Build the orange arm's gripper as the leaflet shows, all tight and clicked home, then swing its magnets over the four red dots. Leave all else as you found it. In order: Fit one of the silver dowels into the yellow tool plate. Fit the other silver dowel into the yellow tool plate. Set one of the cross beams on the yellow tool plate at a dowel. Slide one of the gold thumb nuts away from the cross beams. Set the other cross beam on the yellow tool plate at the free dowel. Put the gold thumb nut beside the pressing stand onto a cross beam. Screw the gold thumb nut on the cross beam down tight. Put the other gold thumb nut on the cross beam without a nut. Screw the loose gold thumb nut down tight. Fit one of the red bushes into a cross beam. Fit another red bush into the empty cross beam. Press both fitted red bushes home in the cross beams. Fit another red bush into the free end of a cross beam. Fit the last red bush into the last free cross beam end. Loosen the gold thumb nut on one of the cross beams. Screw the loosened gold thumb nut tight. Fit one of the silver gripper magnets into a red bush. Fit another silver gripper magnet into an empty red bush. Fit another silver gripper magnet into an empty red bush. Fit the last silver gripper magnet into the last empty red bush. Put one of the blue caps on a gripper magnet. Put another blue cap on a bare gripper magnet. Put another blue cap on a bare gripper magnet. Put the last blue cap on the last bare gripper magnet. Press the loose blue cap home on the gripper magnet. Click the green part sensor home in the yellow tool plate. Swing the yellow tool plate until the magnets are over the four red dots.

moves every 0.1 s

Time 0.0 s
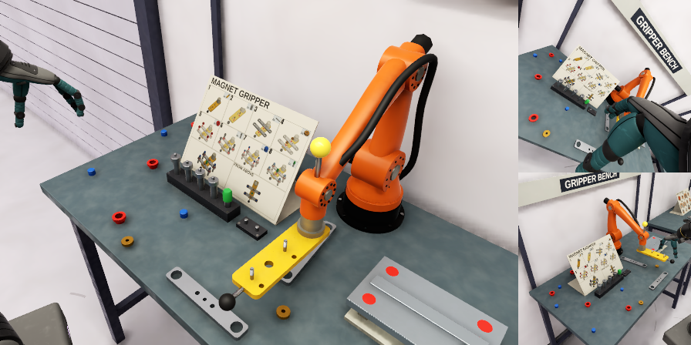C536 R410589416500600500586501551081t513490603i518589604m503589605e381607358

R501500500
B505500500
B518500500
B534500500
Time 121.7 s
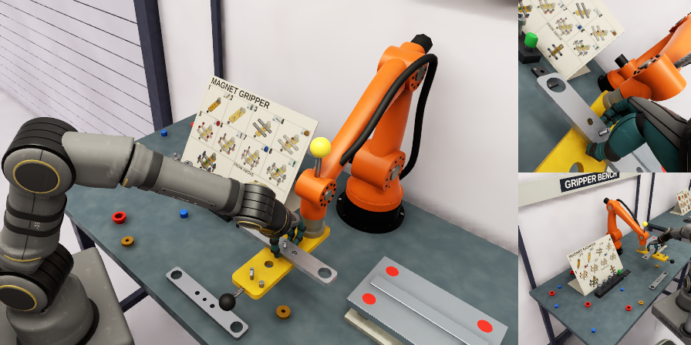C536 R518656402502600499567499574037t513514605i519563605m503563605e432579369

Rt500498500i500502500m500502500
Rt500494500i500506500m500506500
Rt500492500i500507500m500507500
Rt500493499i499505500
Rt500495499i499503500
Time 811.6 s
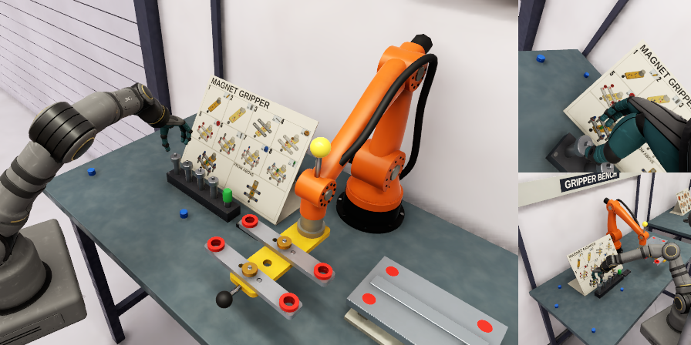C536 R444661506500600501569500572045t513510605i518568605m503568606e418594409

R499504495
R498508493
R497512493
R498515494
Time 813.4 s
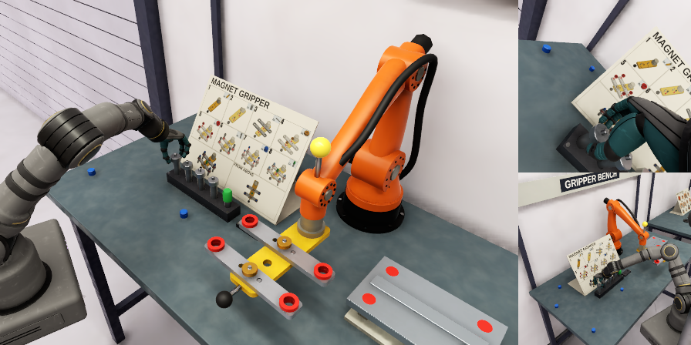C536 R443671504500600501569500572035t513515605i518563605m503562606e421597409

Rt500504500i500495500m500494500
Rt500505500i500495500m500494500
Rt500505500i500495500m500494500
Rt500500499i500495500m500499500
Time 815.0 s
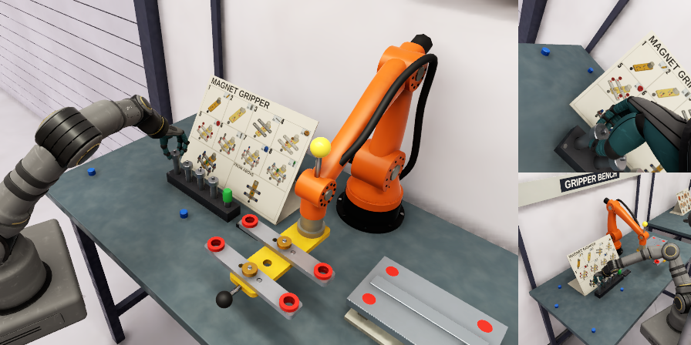C536 R443668504500600501569500572023t513520604i518556606m504556606e421596408

R501484499
R500485499
R501488500
R500490500
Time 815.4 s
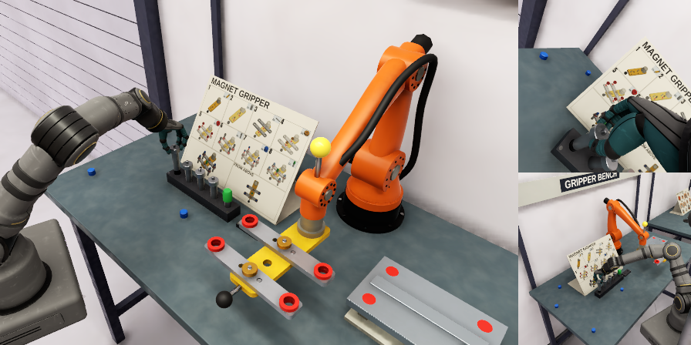C536 R443663504500600501569500572023t513520604i518556606m504556606e420595407

R500492500
hold
hold
hold
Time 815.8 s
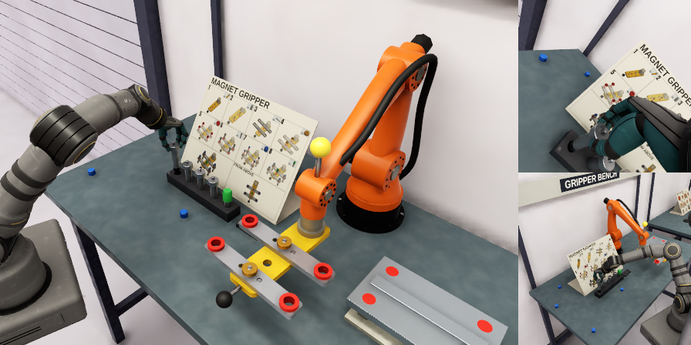C536 R442661505500600501569500572023t513520604i518556606m504556606e420594407

hold
R500492499
R501485499
R501475499
R501468499
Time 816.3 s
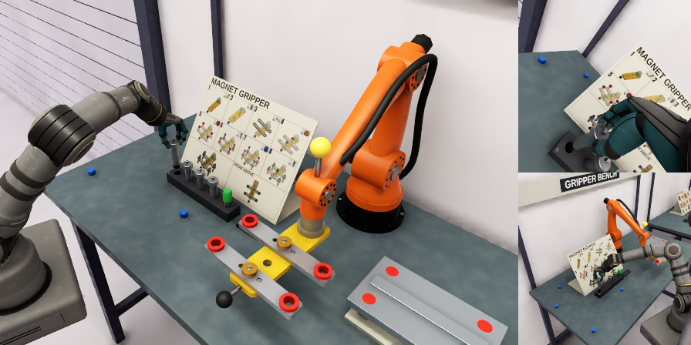C536 R443659504500600501569500572023t513520604i518556606m504556606e419593406

R500463499
R500462499
R500466499
R501472499
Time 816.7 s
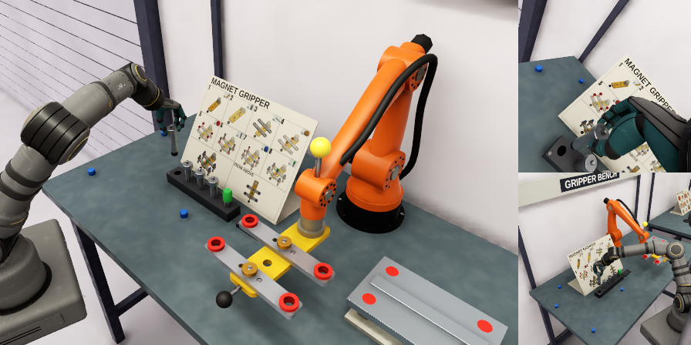C536 R443647504500600501569500572023t513520604i518556606m504556606e417591405

R501478499
R501484500
hold
hold
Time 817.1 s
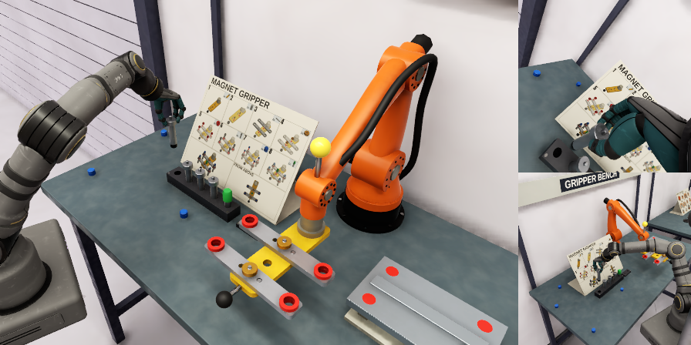C536 R443640504499600501569500572023t513520604i518556606m504556606e417591405

hold
hold
R504495493
R508491487
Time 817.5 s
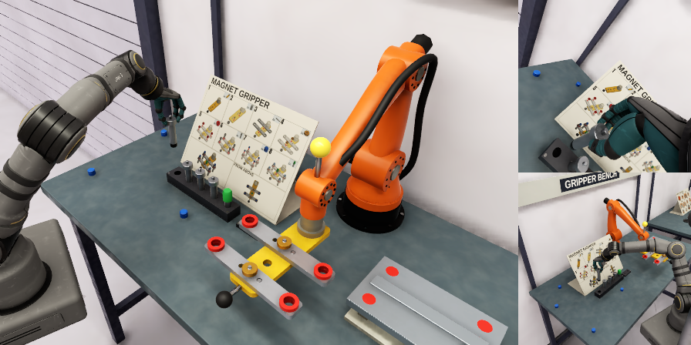C536 R443639504500600501569500572023t513520604i518556606m504556606e417591405

R513486476500501500500
R517482468
R521478460500502500500
R524476455500502500500
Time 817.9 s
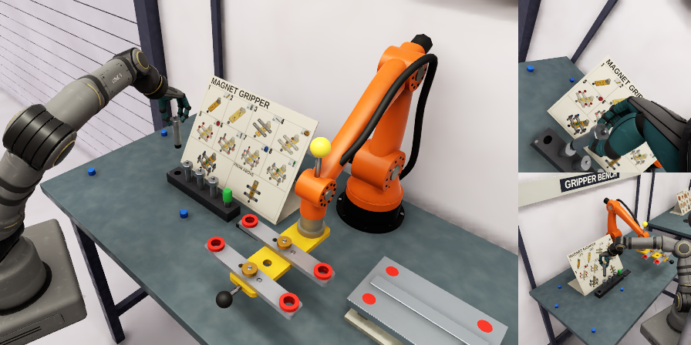C536 R449633493500600501570499571023t513520604i518556606m504556606e415589397

R525474451500503500500
R525474449e495499463
R526477450500503500500
R527481451
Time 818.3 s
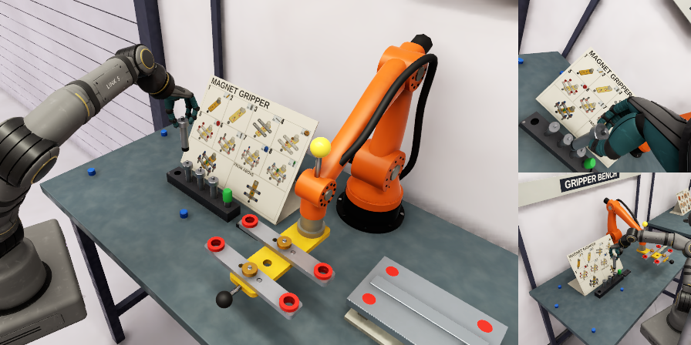C536 R457626477500600501572499569023t513520604i518556606m504556606e413588384

R531487452500503500500
R534492452e503510472
R537496452500503500500
R537497452
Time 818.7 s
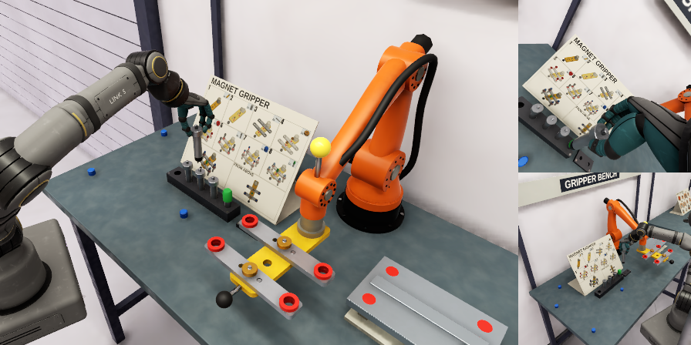C536 R469623461500600502574499567023t513520604i518556606m504556606e413590374

R536499452500503500500
R535499453500503500500e504514479
R535500452500503500500
R535501451500502500500t502513497i499490497
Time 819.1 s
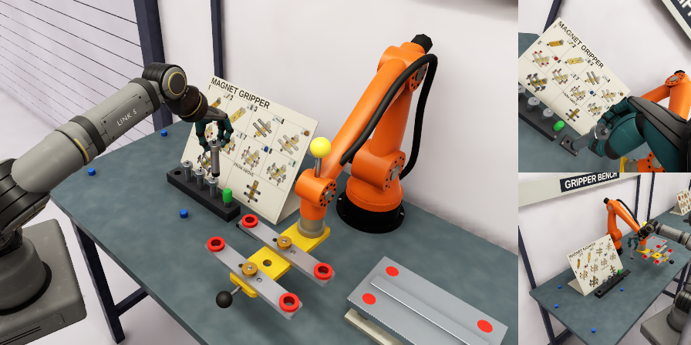C536 R481623446500600502576499565023t513520604i518556606m504556606e415595367

R535499450500502500500
R534499450501503500500
R534500451
R534504454
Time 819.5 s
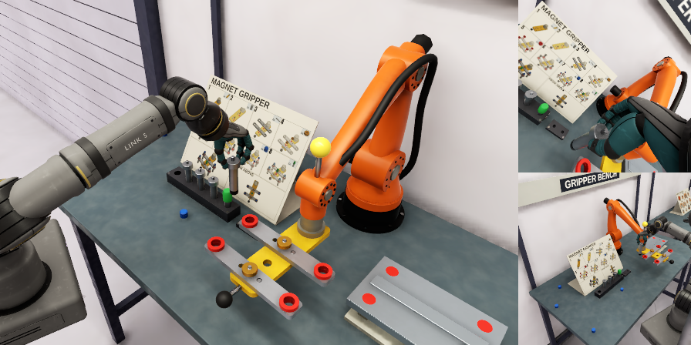C536 R492623429500600503578498563023t514520604i518556605m504556606e416599362

R529510461500501499500e508516491
R522514470
R513516483
R506515492
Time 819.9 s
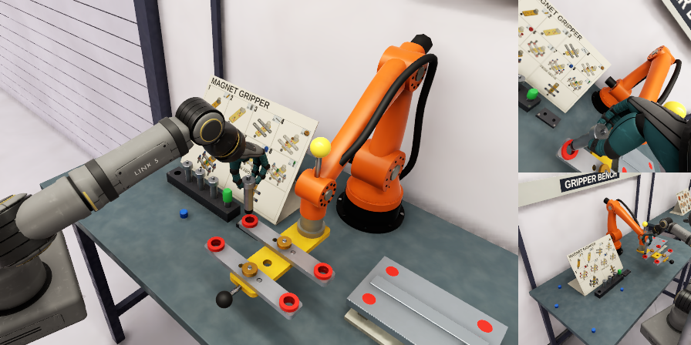C536 R499627420501600503578497562023t514520604i518556605m504556606e418604359

R502510498
R500505500
hold
hold
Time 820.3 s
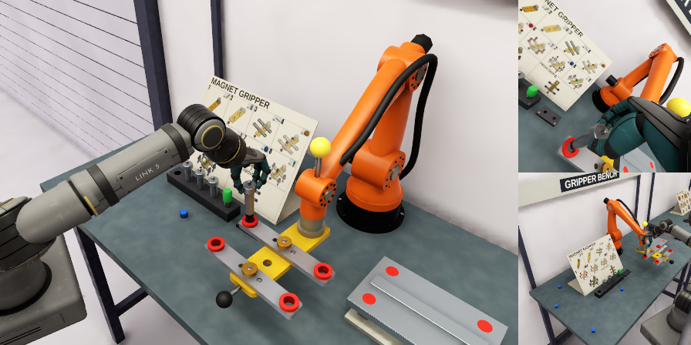C536 R500630419501600503578497562023t514520604i518556605m504556606e418605358

hold
Rt500514497i499491497
hold
R500500501
hold
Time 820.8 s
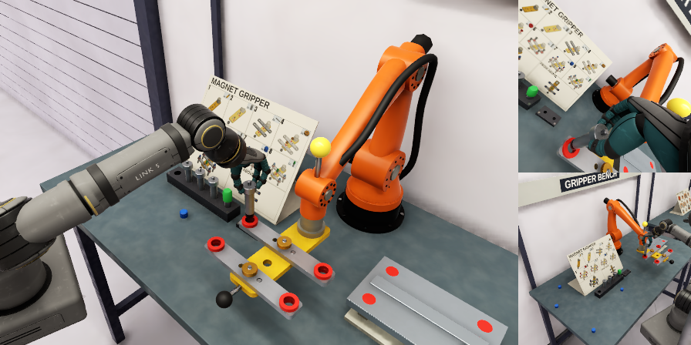C536 R499630419501600503578497562023t513520605i518555605m504556605e418605358

hold
hold
R500500500499500501500
R500500501498500501500
R500501501497500501500
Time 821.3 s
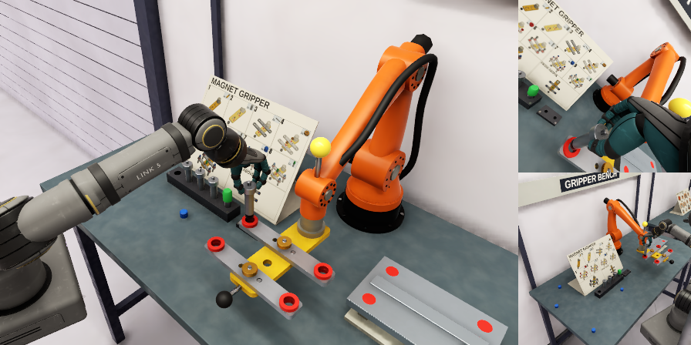C536 R499630420500600502578498562023t513520605i518555605m504556605e418605359

R501502502497500501500
R501502501497500501500
R501502501
R500502500
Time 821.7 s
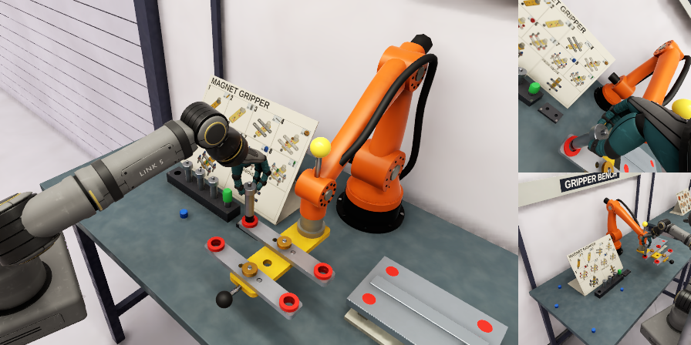C536 R500631420499600499578501562023t513520605i518555605m504556605e419604360

hold
R500501500
hold
hold
hold
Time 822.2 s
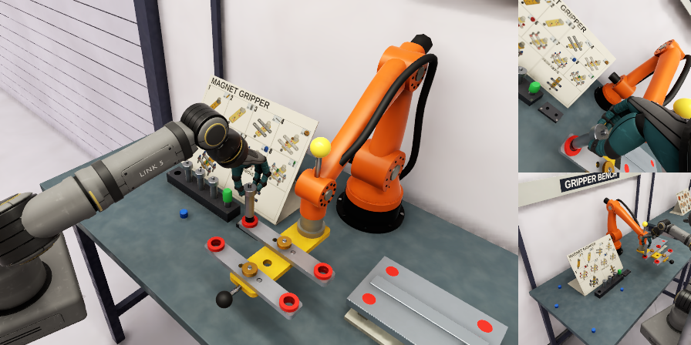C536 R500632420499600499578501562023t513520605i518555605m504556605e419604360

hold
hold
R501500500499500499500
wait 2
R500500500
hold
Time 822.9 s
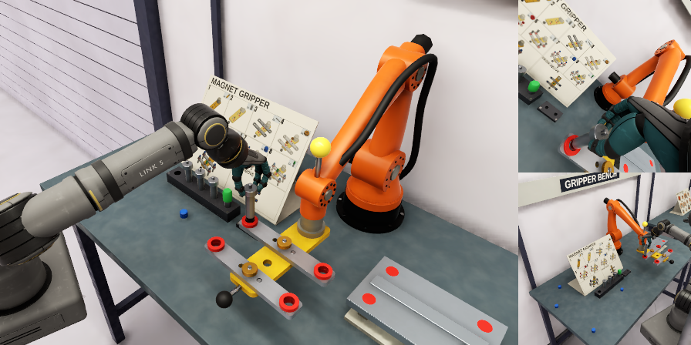C536 R500632420500600498578501562023t513520605i518555605m504556605e419604360

hold
hold
R500499500
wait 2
R500500500
R500501500
hold
R500502500
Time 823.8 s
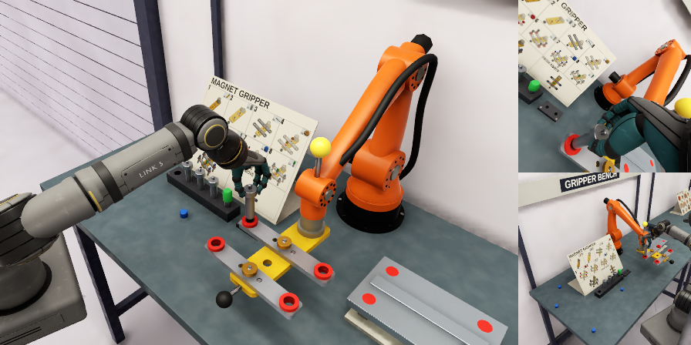C536 R500633420500600498578501562023t513520605i518555605m504556605e418604360

hold
R501502500
R501501500
R501502500
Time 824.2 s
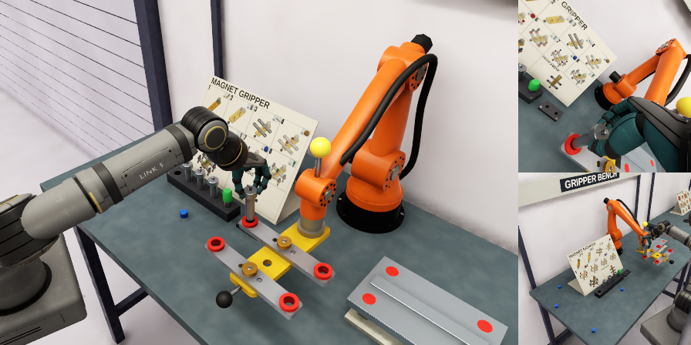C536 R500634420500600498578501562023t513520605i518555605m504556605e419604359

R500501500
hold
Rt500512497i500493498m500494498
hold
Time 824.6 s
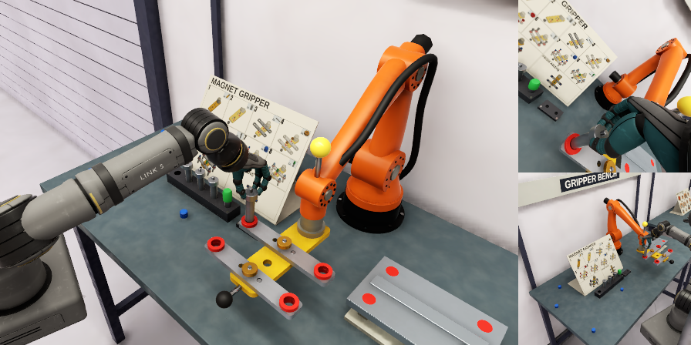C536 R500634420500600498578501562018t513523604i518553604m504555605e418604359

hold
Rt501512497m500493498
hold
hold
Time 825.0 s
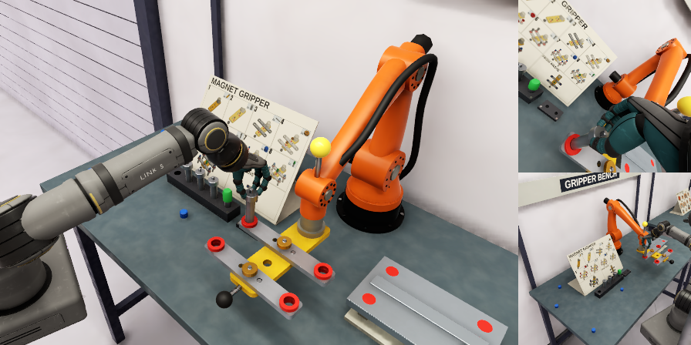C536 R500634420500600498578501562017t513524604i518552604m503555606e418604359

R499500500
hold
R498501501
hold
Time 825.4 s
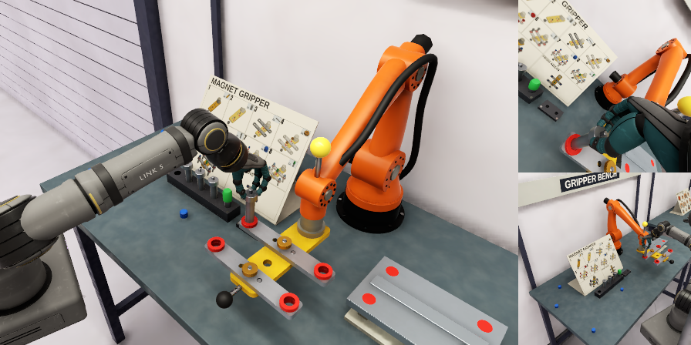C536 R500634420500600498578501562017t513524604i518552604m503554606e418604359

R498502501
R499502500
R499503500
R499504500
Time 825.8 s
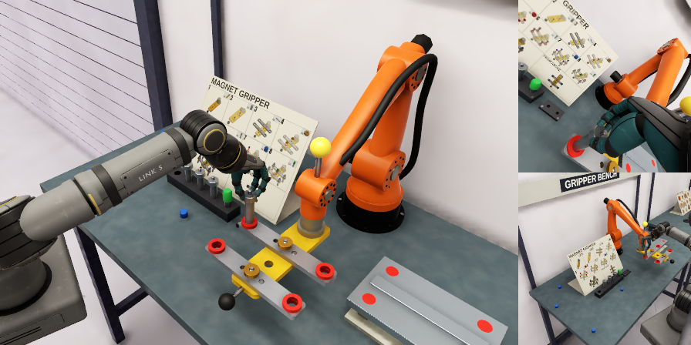C536 R499635420500600498578501562017t513524604i518552604m503554606e418605359

R499504500
R499504500
R500504501
R500504501
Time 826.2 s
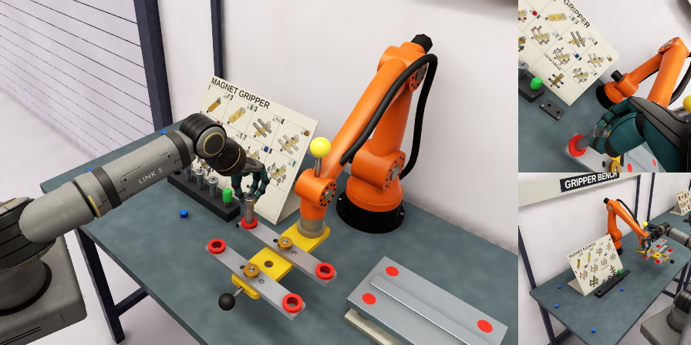C536 R499637420500600498578501562017t513524604i518552604m503554606e418605358

hold
hold
R500500500
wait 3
R500500499
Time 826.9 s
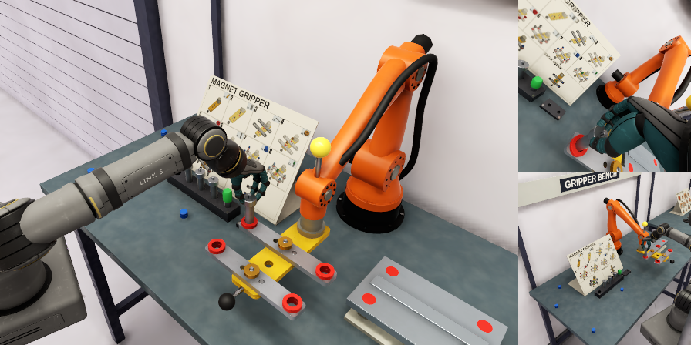C536 R499638420500600498578501562017t513524604i518552604m503554606e418605358

R500501498
R500502497
R500504498
R500506499t499512497m501492497
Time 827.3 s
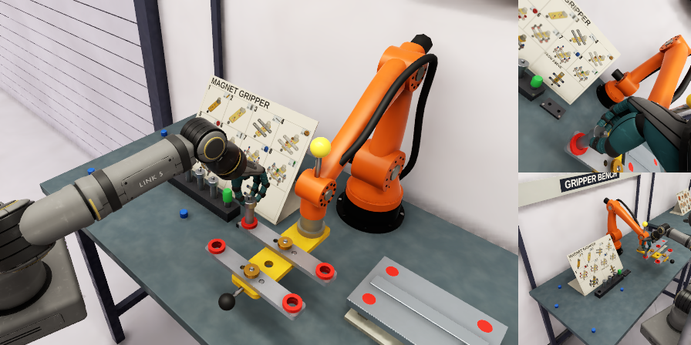C536 R499638419500600498578501562017t513524604i518552604m503554606e418605357

R500507500
R499507500
R499507499
R499507499
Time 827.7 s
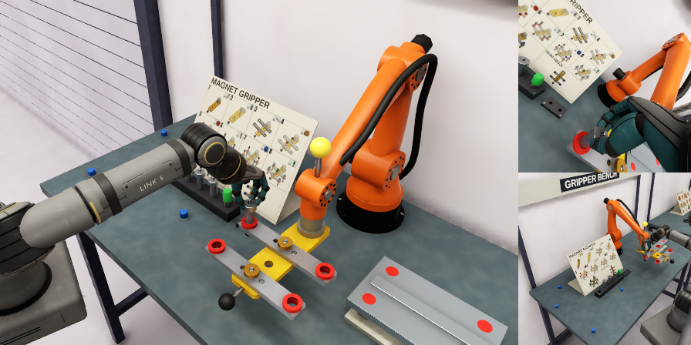C536 R499641419500600498578501562017t512523605i518552604m503555606e418606357

R499507499
R499507500
R500506499t501512496i500495499
R500505499
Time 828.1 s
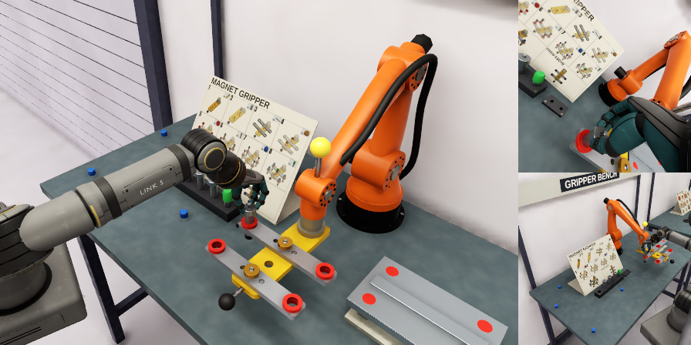C536 R499644419500600498578501562017t512523605i518552604m503555606e417606356

hold
R499502500
hold
hold
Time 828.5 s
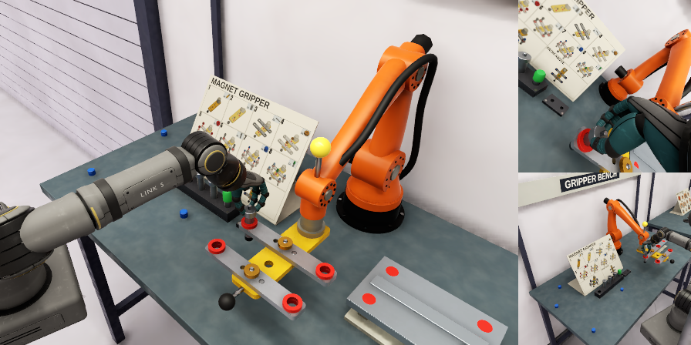C536 R499645419500600498578501562017t512524604i518552605m503555606e417607356

hold
R499500500
R499502501
R500503501
R500505501
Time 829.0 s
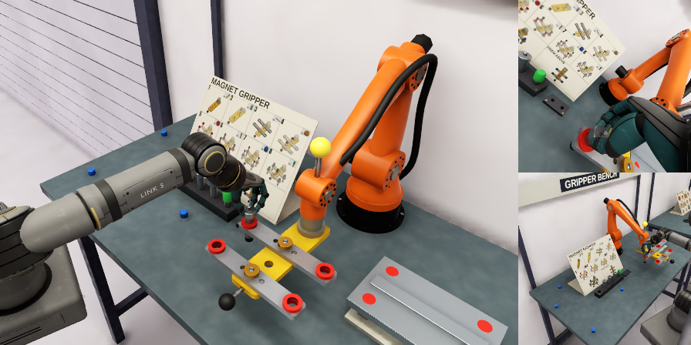C536 R499645419500600498578501562017t512524604i519552605m503555606e417607356

R501506501t502511497m500491496
R500507501e502505498
R500507500
R500507500
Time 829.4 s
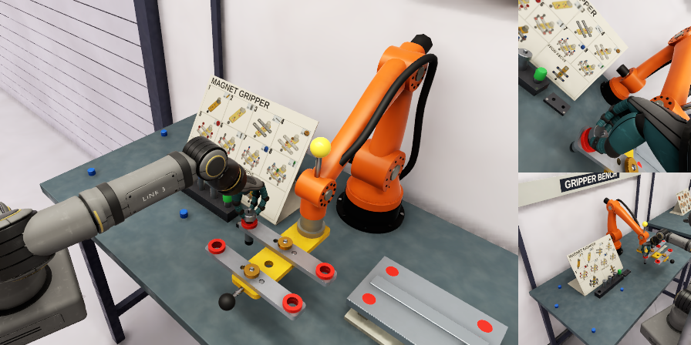C536 R499648419500600498578501562017t514524604i519552605m503555606e418608355

R500507500
R500506500
R500504500
hold
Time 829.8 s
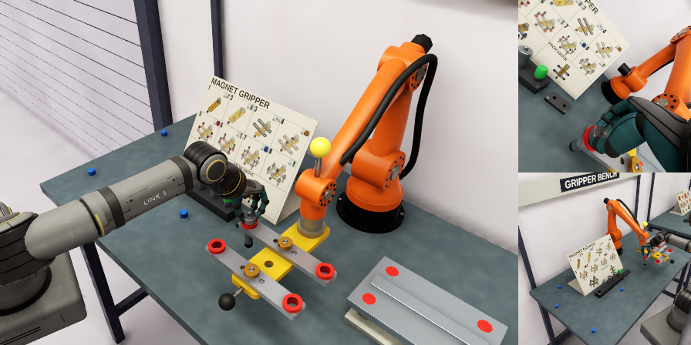C536 R499650419500600498578501562017t514524604i519552605m503554605e418609355

R500502500
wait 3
R500501500
hold
hold
Rt500506498i499498499m501496498
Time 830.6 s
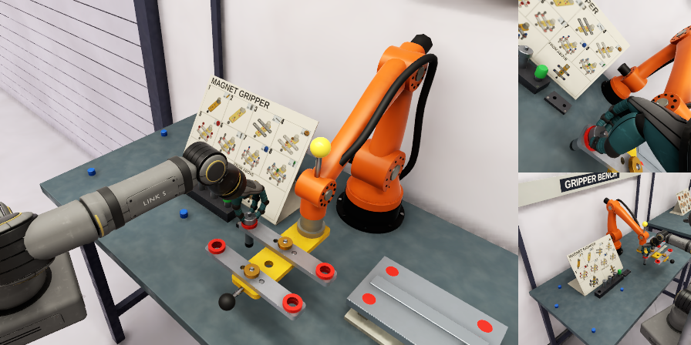C536 R499650419500600498578501562017t514524604i519552605m503554605e418609355

Rt500499500i500499500m500499500
Ri500501500m500501500
R500501500t500499500i500502500m500502500
Rt500498500i500503500m500503500
Rt500497500i500503500m500503500
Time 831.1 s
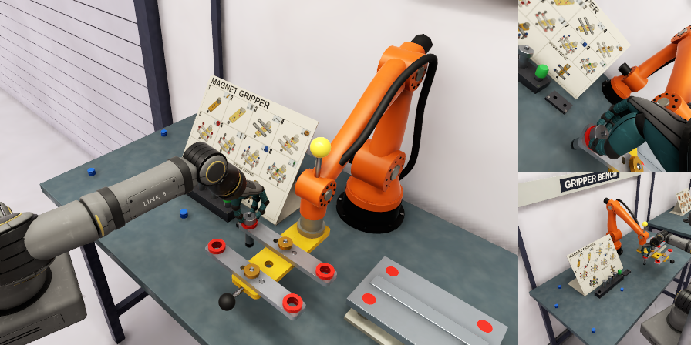C536 R499651419500600498578501562022t514521604i518554605m503557605e418609355

Rt500494500i500508500m500507500
hold
Rt499497500
Ri499503501m501501500
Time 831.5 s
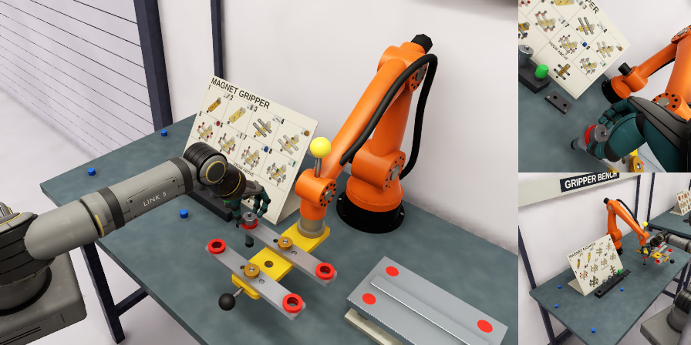C536 R499651419500600498578501562033t513517604i518561605m503563605e418609355

R500499500
R500498501
R500495501
R500493501
R500492501
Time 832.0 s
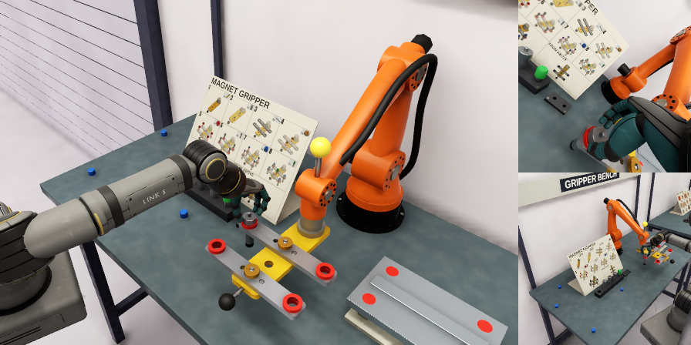C536 R499649419500600498578501562034t513516604i517563606m504563605e418608355

R500492501
R500492500
R501493500
R501494499
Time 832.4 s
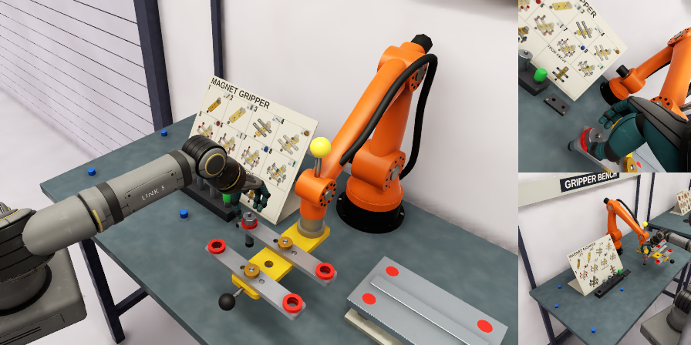C536 R499647419500600498578501562034t513516604i517563606m504563605e418608355

R502496500
hold
hold
hold
R499500499t500503501i500496500m500497500
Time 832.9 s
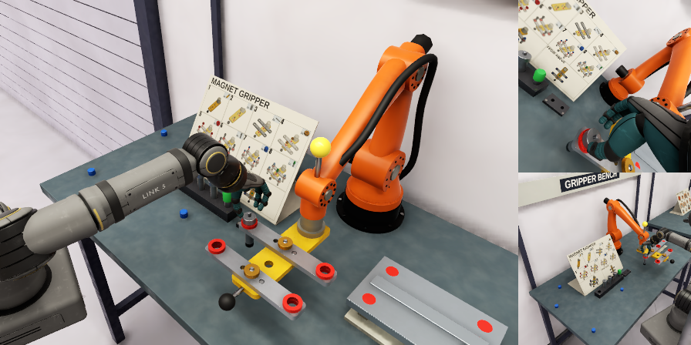C536 R499646419500600498578501562034t513516604i517563606m504563605e418608356

Rt500508501i500490500m500491500
R499500498t500508500i500492500m500492500
R499501498t501510498i500492498m500496499
R499502498t500502499i500496499m500498499
